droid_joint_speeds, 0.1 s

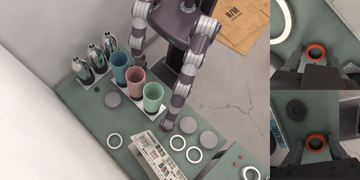R joints -28 92 39 66 0 -17 -62, 252 -86 8, 1 1 -100, -100 0 -1, 64. L joints 23 117 -5 45 1 22 -2, 440 348 9, 0 -1 -100, 38 -93 1, 64. Torso joints 838. Base. Camera 755 446 1574, -22 -27 -94, -71 70 -4

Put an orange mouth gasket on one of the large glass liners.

[-0.02, -0.01, 0.00, 0.01, 0.01, 0.02, 0.01, 0.75, 0.01, -0.03, 0.01, 0.03, 0.01, 0.01, -0.03, 0.74, 0.000, 0.000, 0.000, 0.00]
